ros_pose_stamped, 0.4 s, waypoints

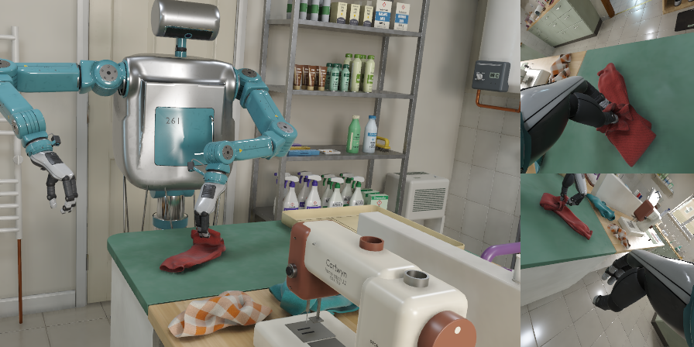R 407 -414 1002, 0 0 -100, 85 53 0, 35, tips 15 22 124, 21 72 126, 4 72 126. L 472 -45 924, -19 13 -97, -79 56 23, 0, tips 16 -38 126, 22 -52 126, 5 -52 125. Base. Camera 1829 -558 1417, -88 43 -21, 43 90 7
right_pose: {position: {x: 0.4067, y: -0.4136, z: 1.0018}, orientation: {x: 0.482, y: 0.876, z: -0.002, w: 0.000}}
right_gripper: {position: 0.0355}
right_thumb: {thumb_x: 0.0150, thumb_y: 0.0215, thumb_z: 0.1244}
right_index: {index_x: 0.0214, index_y: 0.0717, index_z: 0.1255}
right_middle: {middle_x: 0.0039, middle_y: 0.0723, middle_z: 0.1255}
left_pose: {position: {x: 0.4722, y: -0.0448, z: 0.9241}, orientation: {x: 0.455, y: -0.883, z: -0.103, w: 0.052}}
left_gripper: {position: 0.0000}
left_thumb: {thumb_x: 0.0161, thumb_y: -0.0376, thumb_z: 0.1257}
left_index: {index_x: 0.0219, index_y: -0.0516, index_z: 0.1261}
left_middle: {middle_x: 0.0050, middle_y: -0.0520, middle_z: 0.1249}
base: {forward: 0.0000, left: 0.0000, turn_left: 0.000}

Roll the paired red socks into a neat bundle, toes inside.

right_pose: {position: {x: 0.4070, y: -0.4139, z: 1.0025}, orientation: {x: 0.487, y: 0.874, z: -0.002, w: -0.001}}
right_gripper: {position: 0.0354}
right_thumb: {thumb_x: 0.0149, thumb_y: 0.0211, thumb_z: 0.1246}
right_index: {index_x: 0.0213, index_y: 0.0723, index_z: 0.1255}
right_middle: {middle_x: 0.0038, middle_y: 0.0722, middle_z: 0.1250}
left_pose: {position: {x: 0.4886, y: -0.0570, z: 0.9061}, orientation: {x: 0.433, y: -0.889, z: -0.135, w: 0.063}}
left_thumb: {thumb_x: 0.0192, thumb_y: -0.0750, thumb_z: 0.1077}
left_index: {index_x: 0.0182, index_y: -0.0281, index_z: 0.1145}
left_middle: {middle_x: 0.0051, middle_y: -0.0418, middle_z: 0.1196}
base: {forward: 0.0000, left: -0.0004, turn_left: 0.000}
